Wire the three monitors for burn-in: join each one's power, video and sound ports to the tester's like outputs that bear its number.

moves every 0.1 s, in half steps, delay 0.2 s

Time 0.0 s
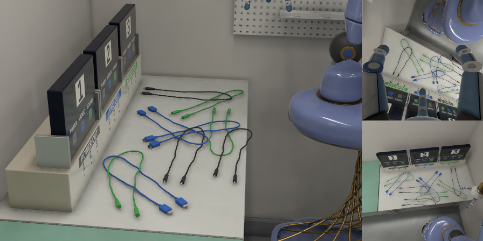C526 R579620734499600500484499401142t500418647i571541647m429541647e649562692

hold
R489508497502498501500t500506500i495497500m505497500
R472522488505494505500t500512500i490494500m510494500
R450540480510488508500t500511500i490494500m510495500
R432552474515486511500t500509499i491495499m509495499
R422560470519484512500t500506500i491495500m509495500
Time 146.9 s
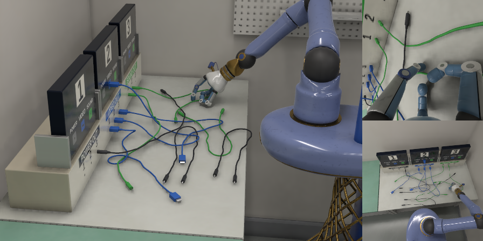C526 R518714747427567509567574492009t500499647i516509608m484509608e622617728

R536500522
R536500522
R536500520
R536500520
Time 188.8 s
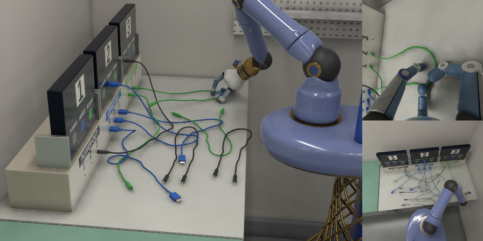C526 R536714760434567533560574469010t500499647i517509609m484509608e555605700

R529500526t500503499
R531500525
R531500523
R531500525t500503498
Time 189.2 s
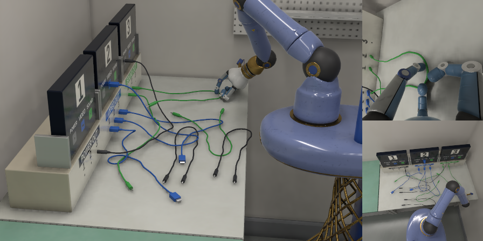C526 R541714764434567533560574469010t500499647i517509609m484509608e557606703

R531500525
R531502525t500504497
R533502525t500505497
R535500526t500507496
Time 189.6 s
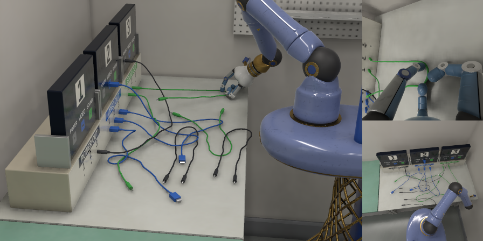C526 R547714769434567533560574469011t500498648i517509609m484509608e561608708

R537500526t500510495
R540500527502502500500t500512494
R542500527t500514492e515514519
R540502529t500516491e513516517
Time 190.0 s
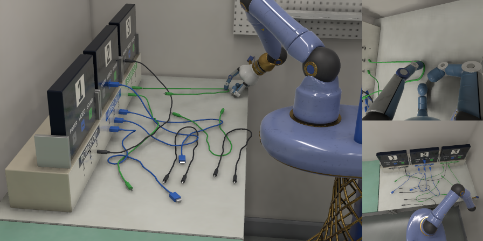C526 R552714774433567533560574470014t500493650i517509609m484509608e564610711

R536504528t500515491
R529502526t500507496
R527504524
R523504519
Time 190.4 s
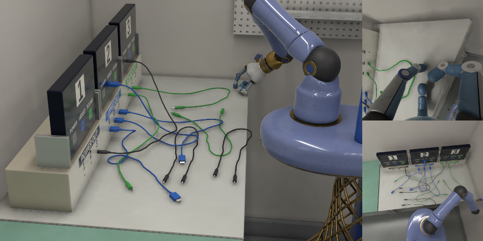C526 R561714780433567534559575470011t500502645i517509609m484509608e569613716

R515504511t500504498
hold
R500504502t500503499
hold
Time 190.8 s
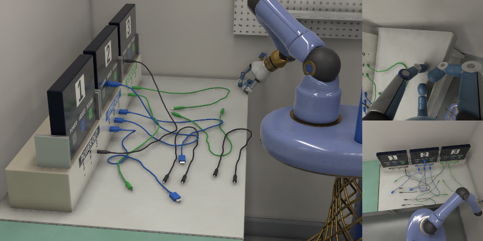C526 R565714783434567534559575470011t500502645i517509609m484509608e571614718

Rt500502499
R499502502t500502499
R499498502
R497484503t500501500
R496470501
R498454499t500498501
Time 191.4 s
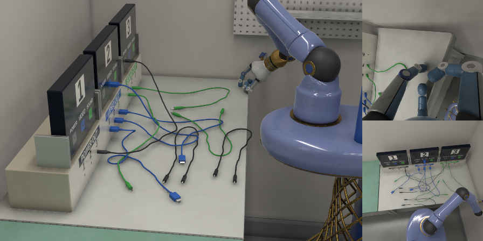C526 R565713784434567534560574470012t500503645i517509609m484509608e571613718

R500444498t500497501
R500446500e499468480
R502460500
R500480500
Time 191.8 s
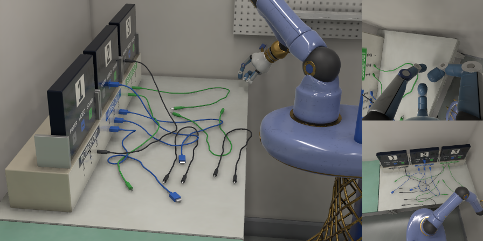C526 R565702784434567534560574470010t500501646i517509609m484509608e571606713

R500492500
hold
R500500500
R500500500
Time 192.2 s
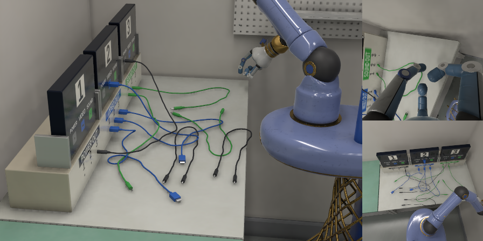C526 R565699783434567534560574470010t500500646i517509609m484509608e571604712

R500492500
R500482500
R500474500
R500472500
R500480500
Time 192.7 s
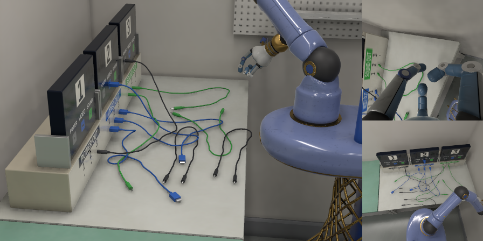C526 R565697783434567534560574470010t500500646i517509609m484509608e571602711

R500492498
hold
hold
Rt500499500
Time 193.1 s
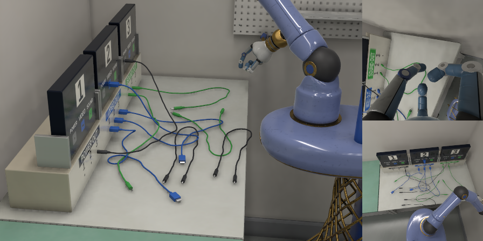C526 R565694783434567534560574470010t500500646i517509609m484509608e572600710

Rt500488505i503502511m497502511
Rt500461509i517510531m483510531
Rt500436504i540523537m460523537
Rt500440498i548528525m452528525
Rt500456491i534520508m466520508
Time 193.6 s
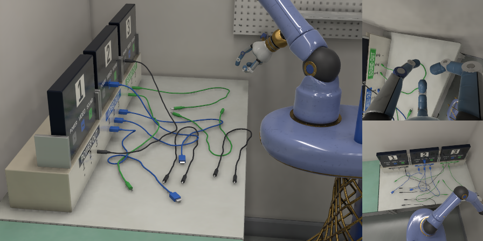C526 R565694783434567534560574470061t500462655i534519639m467519639e572600710

Rt500478493i518511498m481511499
hold
hold
R485500483499494496500t500505500i498499500m502499500
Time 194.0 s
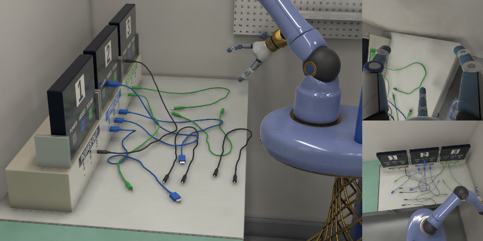C526 R565694783434567534560574470142t500420647i568540647m431540647e572600710

R467502465500488492500t500511500i492495500m508495500
R445500446499482488500t500513500i490494500m510494500e463482460
R431500431499476486500t500510500i490494500m509495500e456478447
R425502424498472484500t500506500i490494500m509495500
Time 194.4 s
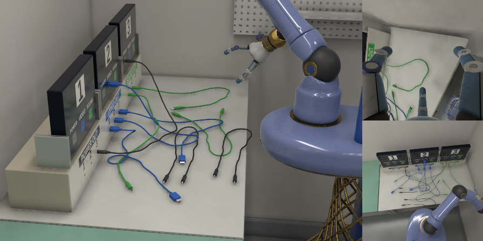C526 R558694776435570529566571474128t500429647i562536647m437536647e567597705

R424502420498470484500t500504500i490494500m509495500
R426502419499470486500t500504500i490494500m509495500
R427502421497470488500t500506500i490494500m509495500
R425502424497470488500t500507500i490494500m509495500e470490448
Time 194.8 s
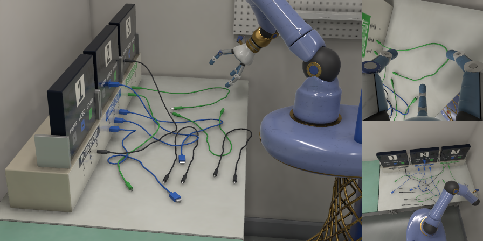C526 R544695761438577517576564487108t500436647i552530647m446531647e561594696

R423504422497470488500t500508500i490494499m509495500e470494448
R421506423496470491500t500508500i490494495m510494499e473496451
R422508425496470493500t500508500i490494491m510494495e475502459
R425518430497470495500t500508499i489494487m510494490e474510469
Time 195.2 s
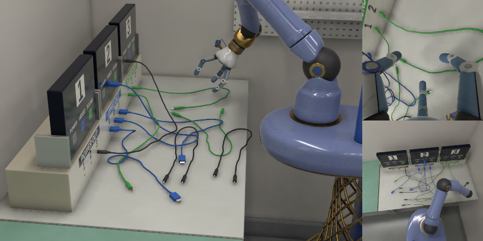C526 R528696744443582503582557503085t500444647i540523646m457525647e555591684

R433528438495474495500t500509498i490494491m511494487e472520480
R453536458495480497500t500511493i491495495m510494491e474526494
R472534480498488499500t500512490i491495499m509495495
R488520493t500512488i495497499m509495498
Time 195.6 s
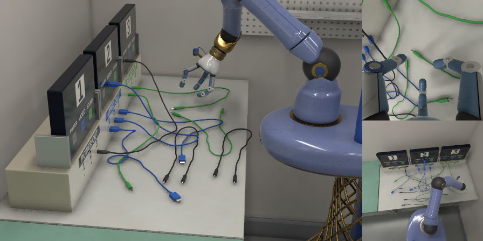C526 R513700730448585489582553519056t500455645i526515634m471517635e549592677

Rt500511492i495497499m505497499
Rt500508496m505497500
R500500500t500506499
Rt500505500
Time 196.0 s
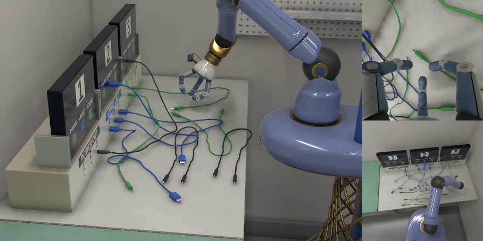C526 R511704728448585486582553521033t500471633i519511632m480512632e547596677

Rt500505500
R498502500t500503500i499500500m501499499
R485510498t500505498i495497497m506497496
R471520493t500500499i499500500m501499499
